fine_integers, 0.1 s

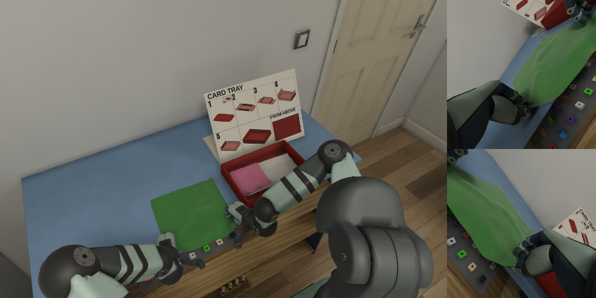R 482 -92 18, 23 2 -97, 97 10 23, 14, tips 13 26 105, 18 52 105, 3 52 105, -11 52 102. L 484 132 19, 23 -4 -97, -96 17 -23, 0, tips 12 -32 104, 17 -44 106, 3 -45 105, -11 -45 102. Base. Camera 15 195 911, 62 -33 -71, -47 -88 0
48203,-9162,1810,19961,22048,2582,1411,1266,2571,10469,1763,5236,10512,315,5248,10512,-1056,5239,10226,48358,13197,1948,-19105,22842,-2618,0,1163,-3239,10408,1731,-4362,10553,324,-4509,10470,-1059,-4491,10232,0,0,0

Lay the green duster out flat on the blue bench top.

47843,-9308,1894,20019,22126,2448,1872,1268,2384,10466,1762,5471,10517,322,5481,10515,-1056,5522,10227,47952,13214,2061,-19189,22934,-2437,580,1417,-3095,10261,1731,-5263,10334,318,-4824,10483,-1059,-4819,10234,0,-4,1
